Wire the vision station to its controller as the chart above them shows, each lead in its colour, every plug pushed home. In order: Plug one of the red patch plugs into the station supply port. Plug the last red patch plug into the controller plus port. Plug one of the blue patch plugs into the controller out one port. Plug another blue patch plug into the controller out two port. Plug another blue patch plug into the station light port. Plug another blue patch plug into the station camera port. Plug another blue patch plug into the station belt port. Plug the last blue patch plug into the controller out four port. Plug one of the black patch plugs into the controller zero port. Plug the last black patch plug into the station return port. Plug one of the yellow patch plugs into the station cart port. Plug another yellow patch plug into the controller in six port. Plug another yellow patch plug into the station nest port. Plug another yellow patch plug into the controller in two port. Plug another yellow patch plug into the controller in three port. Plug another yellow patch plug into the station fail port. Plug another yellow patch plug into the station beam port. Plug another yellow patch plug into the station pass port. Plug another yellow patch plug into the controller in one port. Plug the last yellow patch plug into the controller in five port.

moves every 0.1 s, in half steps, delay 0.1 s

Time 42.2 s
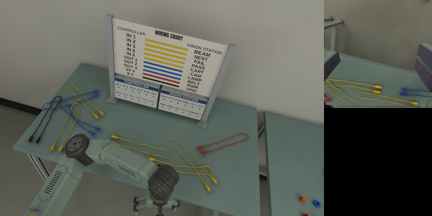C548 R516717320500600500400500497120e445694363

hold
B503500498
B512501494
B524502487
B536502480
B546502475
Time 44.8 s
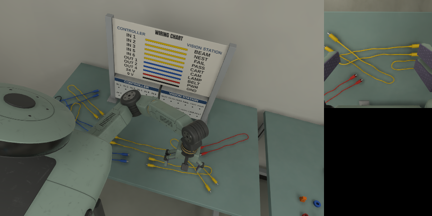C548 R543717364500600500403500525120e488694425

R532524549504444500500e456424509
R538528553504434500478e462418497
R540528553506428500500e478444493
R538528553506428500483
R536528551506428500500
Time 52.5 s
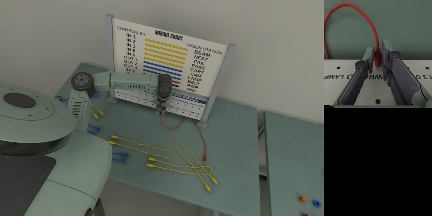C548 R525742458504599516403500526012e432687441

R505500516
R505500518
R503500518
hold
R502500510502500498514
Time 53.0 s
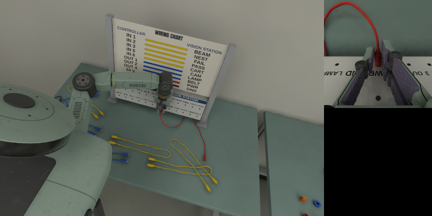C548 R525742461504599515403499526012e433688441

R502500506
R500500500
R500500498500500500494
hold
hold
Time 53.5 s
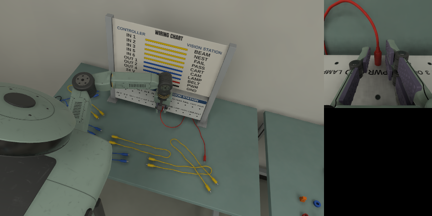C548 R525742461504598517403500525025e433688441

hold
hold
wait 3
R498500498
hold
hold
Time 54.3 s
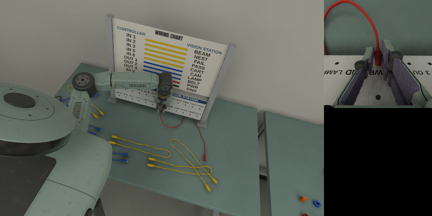C548 R525742461504599517403500526013e433688441

hold
R500498498500500500511
hold
hold
hold
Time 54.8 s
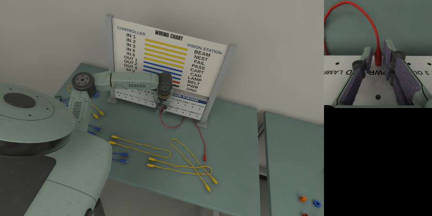C548 R525741461504598517403500526023e433688441

hold
hold
R500488496500498500500
R502466488500494500500
R517462467500472500500
R542478439500436500500
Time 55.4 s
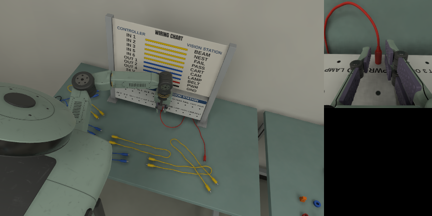C548 R525738460504598517403500524025e433686441

R560496426500412502500
R566504432500404502500
R562506438500402500500
R556508440500402498500
R552510442500404500500
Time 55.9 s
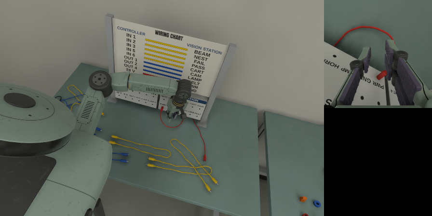C548 R539736443491598515412499452025e454680437

R552510442500404500500
R554510440500402500500
R556508442500402498500
R556508444500402498500
R554508442500402500500
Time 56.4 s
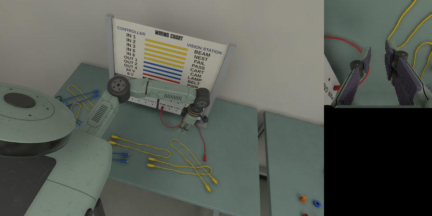C548 R554739427483598503481499402025e474681431

R552508440500404500500
R554508436500402498500
R556508436500402500500
R560510436500406500500
R558510438500414500500
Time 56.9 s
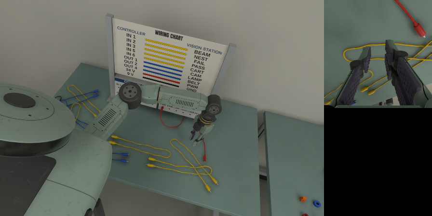C548 R568741411487598488564500423025e486682424

R550510446500426498500
R541506455500440498500
R533506465500454500500
R523504475500470500500
hold
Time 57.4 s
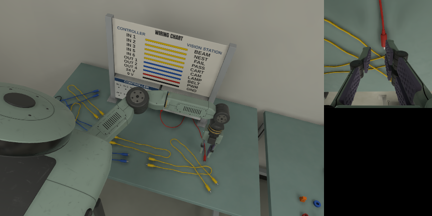C548 R580743398496598483597500475025e493682418

R502500498
hold
hold
R504516510500498500500
R507534520502498500500
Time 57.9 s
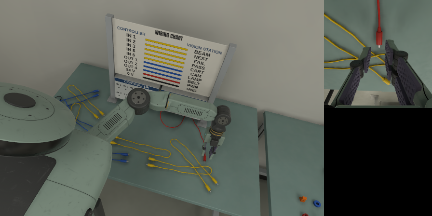C548 R582744397497598483598500481025e494682418

R507544522
R505544518
R502536512
R502524504500498498500
R502514500
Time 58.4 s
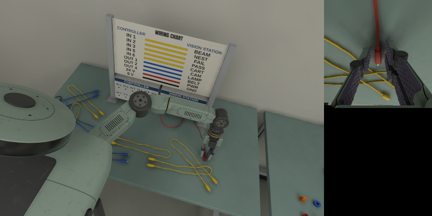C548 R583754401497599483598500482025e495687418

R500504500
hold
R500504500500500500476
hold
hold
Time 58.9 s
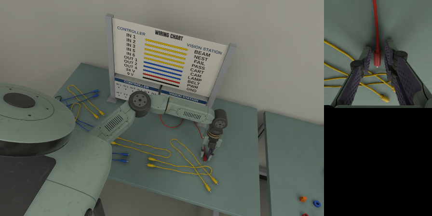C548 R583754401498599484599499483022e495688419

hold
hold
hold
R498498500
R498474500
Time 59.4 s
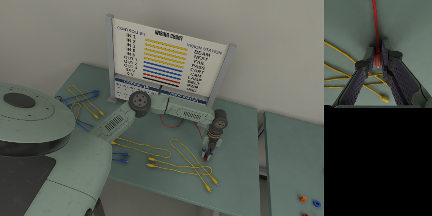C548 R583755401498599484598499483012e495688419

R500444500
R500428500
R500434500
R502462500
hold
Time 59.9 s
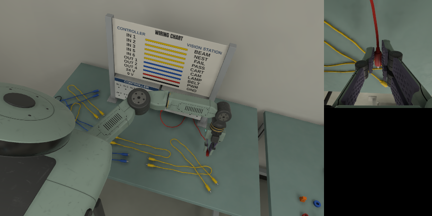C548 R583741401498599484599499483012e494682417

R500500500
hold
hold
hold
R488470508500516502500
R471436515500532502500
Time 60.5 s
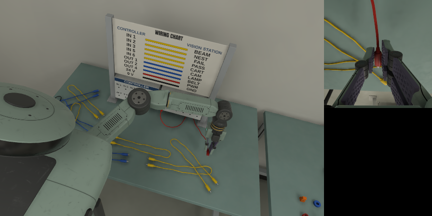C548 R583740401498599484599499483012e494681417

R451402522500550500500
R435390526500562500500
R417398535500570502500
R399418543500576502500
R386448550500578502500
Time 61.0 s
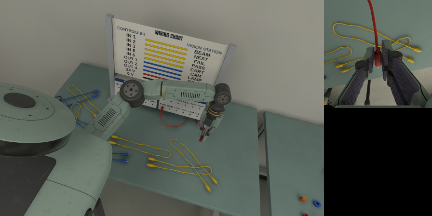C548 R569717407491599487580499440012e486671419

R378472552500582502500
R370494550500584504500
R368506548500584504500
R370514552498586504500
R368518558498590504500
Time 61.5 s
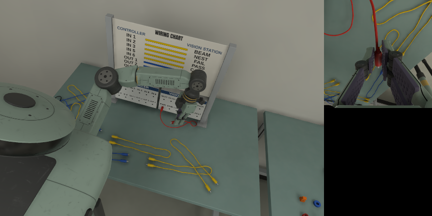C548 R538710420484599497519500402012e459667431

R370518560500590502500
R374514558500586502500e366516508
R372518556500586502500e360518495
R372526554500586502500e355514479
R370538556500586502500e345522467
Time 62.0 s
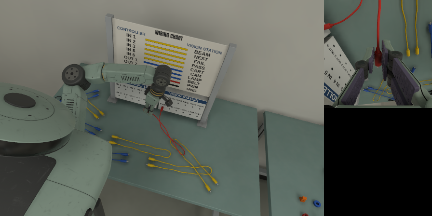C548 R504714435486599510443500418012e424673436

R376544552500582502500e353528455
R382552548500580502500e362540447
R386560548500578502500e370544438
R400564553500572500500e394558442
R416564559502566500500
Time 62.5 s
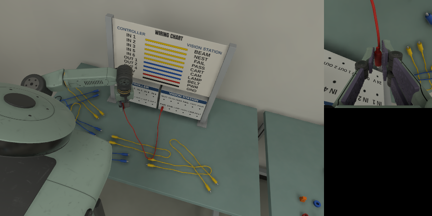C548 R472727449496599517402500479012e386682424

R450558570502556500500
R482550575502548502500
R504532564500528502500
R512516548
R509504532
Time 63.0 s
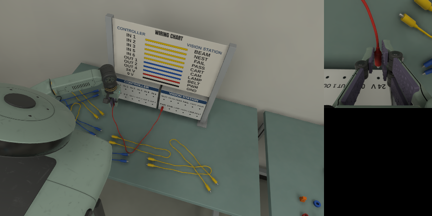C548 R460741467504599516403500525012e376696420

R507500522502500500500
R504500514
R502502508
hold
hold
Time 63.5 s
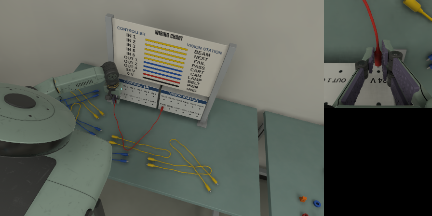C548 R461742472504598517403500526012e379697422

hold
R504500510
R505500520
R505498522
R505498520
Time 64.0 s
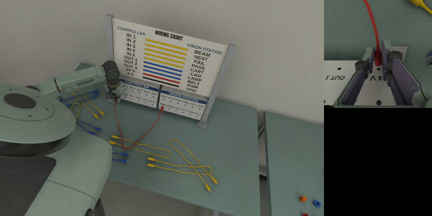C548 R462742475504598517403500526012e380697423

R505498518
R505500518
R505500518
R505500516
hold
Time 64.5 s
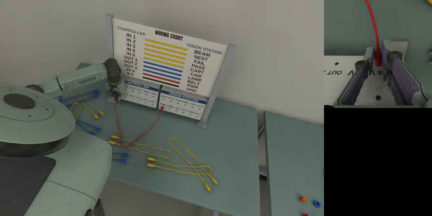C548 R463742478504599516403500526012e382696425

R504500512504500500514
R504500508
R502500504
R500498500496502500494
hold
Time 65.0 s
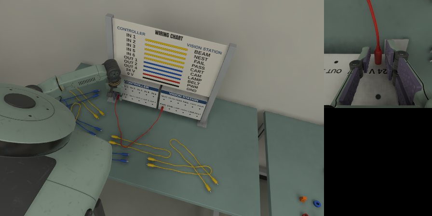C548 R463742479505598519403500526026e381696424

hold
R500500500498500502500
hold
hold
R502500500498500502511
hold
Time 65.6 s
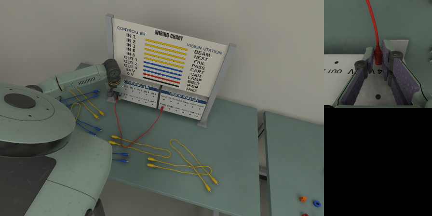C548 R463742478505598518403500526013e382696424

hold
hold
R500496500498500500500
R498480494498496500500
R490464488498486502500
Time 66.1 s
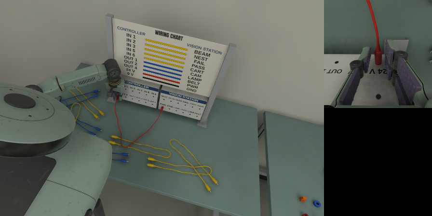C548 R463742478505598518403500525024e382696424

R475468481498456502500
R461484477498424500500
R457500481500408500500
R455506482500402500500e492486490
R457508483500404500500
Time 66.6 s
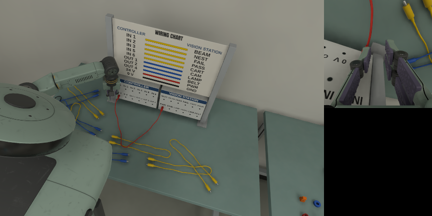C548 R456736474496598517402500478024e379690421

R461508483498406500500
R463506481498404500500
R463508481500402500500e497456482
R463508483500404500500e497452480
R463506483500404500500e495466482
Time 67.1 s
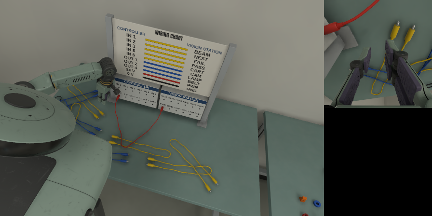C548 R445738469485598508455500411024e377684418

R464506485500404500500
R466506485500406500500
R464506487500404500500
R462506487500402500500
R464508489500404500500e479506479
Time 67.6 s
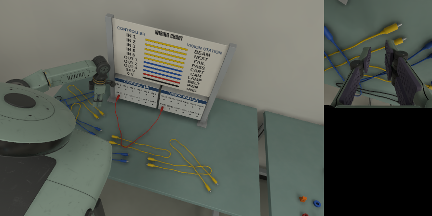C548 R436740465484598493540500408024e375679413

R468508491500406500500e477510479
R468508495500406500500
R468508503500404500500
R471508515500404500500
R477506523500404500500
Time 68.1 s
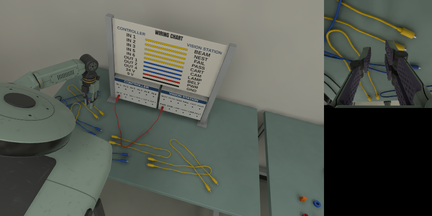C548 R427742464495599484596500472024e369679407

R487504532500404500500
R495502538500404500500
R503500540500404500500e502502502
R507500540500404500500e500504502
R511502540502404500500e500502502
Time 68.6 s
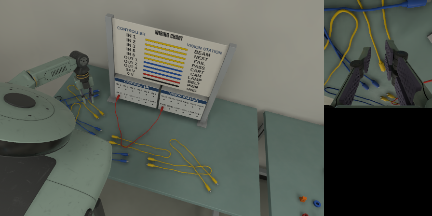C548 R424743472510598485583500556024e369677406

R511500540502404500500e498508502
R511500540500404500500e502504504
R511500542500406500500e508494506
R511498544502408500500e506500508
R511498542502412500500e508500510
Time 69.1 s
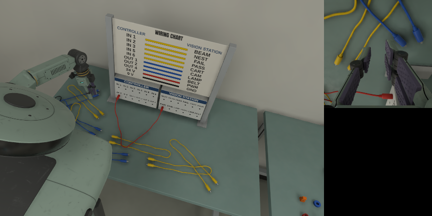C548 R427743483517598498509500600024e370678407

R509500538500420500500
R507500532500432500500
R505500526500448500500
R505500520502462500500
R504502510502478500500
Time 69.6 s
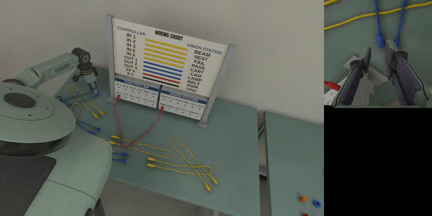C548 R429743492514599509446500584024e373675410

R500500502
hold
hold
R492518494500502500500
R484534487498504500500
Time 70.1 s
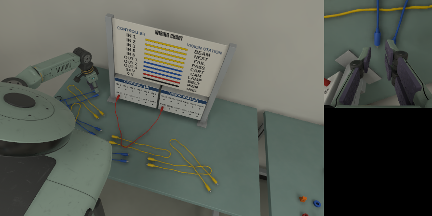C548 R429743494513598511438499578024e374674410

R480546485498504500500
R486548486
R492538492
R496524498
hold
